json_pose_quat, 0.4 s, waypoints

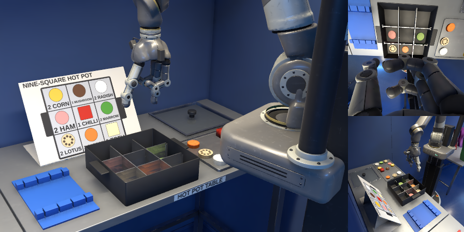R 502 39 303, 0 0 -100, -21 -98 0, 75, tips 0 -84 179, 30 -26 119, 0 15 190, -30 -25 119. Base. Camera -329 878 725, 61 -70 -38, -75 -67 3
{"arm": {"position": [0.502, 0.039, 0.303], "rotation": [0.000, 0.994, -0.108, -0.001], "gripper": 0.075, "thumb": [0.000, -0.084, 0.179], "index": [0.030, -0.026, 0.119], "middle": [0.000, 0.015, 0.190], "ring": [-0.030, -0.025, 0.119]}, "base": [0.000, 0.000, 0.000]}

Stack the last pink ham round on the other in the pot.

{"arm": {"position": [0.502, 0.039, 0.304], "gripper": 0.072, "thumb": [0.000, -0.080, 0.181]}}
